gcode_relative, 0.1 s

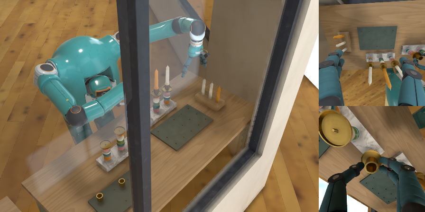R 353 34 177, 0 0 -100, -83 55 0, 34, tips 0 -26 146, 12 25 147, -12 25 147. L 445 367 394, 0 0 -100, 0 -100 0, 126, tips 0 75 145, 12 -74 147, -12 -74 147. Base. Camera 1395 -740 1432, -55 50 -67, 67 74 1

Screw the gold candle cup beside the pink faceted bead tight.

T1 G91 G1 X0.1 Y-0.7 Z0.1 A-0.3 B0.0 C11.6 S34.3
